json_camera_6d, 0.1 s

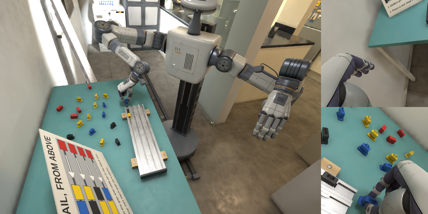R -208 -41 954, -7 75 65, -96 14 -26, 1, tips 15 34 124, 16 55 126, 7 44 65, -10 41 57, -22 41 52. L 374 66 606, -7 75 66, 54 -53 66, 96, tips 15 12 123, 21 -106 124, 4 -106 125, -13 -107 122, -28 -104 102. Base. Camera 663, 7 -75 -66
{"right": {"position": [-0.208, -0.041, 0.954], "rotation": [0.285, 0.644, -0.710, -0.956, 0.136, -0.259], "gripper": 0.001, "thumb": [0.015, 0.034, 0.124], "index": [0.016, 0.055, 0.126], "middle": [0.007, 0.044, 0.065], "ring": [-0.010, 0.041, 0.057], "little": [-0.022, 0.041, 0.052]}, "left": {"position": [0.374, 0.066, 0.606], "rotation": [-0.839, -0.398, 0.371, 0.540, -0.527, 0.656], "gripper": 0.096, "thumb": [0.015, 0.012, 0.123], "index": [0.021, -0.106, 0.124], "middle": [0.004, -0.106, 0.125], "ring": [-0.013, -0.107, 0.122], "little": [-0.028, -0.104, 0.102]}, "base": [0.000, 0.000, 0.000]}

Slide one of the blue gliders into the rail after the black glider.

{"right": {"position": [-0.210, -0.037, 0.957], "rotation": [0.286, 0.644, -0.709, -0.956, 0.137, -0.261], "gripper": 0.000, "thumb": [0.017, 0.045, 0.121], "index": [0.018, 0.043, 0.120], "middle": [0.007, 0.045, 0.063], "ring": [-0.010, 0.042, 0.056], "little": [-0.021, 0.041, 0.052]}, "left": {"position": [0.374, 0.066, 0.606], "rotation": [-0.839, -0.399, 0.371, 0.540, -0.526, 0.657], "gripper": 0.096, "thumb": [0.015, 0.012, 0.123], "index": [0.021, -0.106, 0.124], "middle": [0.004, -0.106, 0.125], "ring": [-0.013, -0.107, 0.122], "little": [-0.028, -0.104, 0.102]}, "base": [0.000, 0.000, 0.000]}
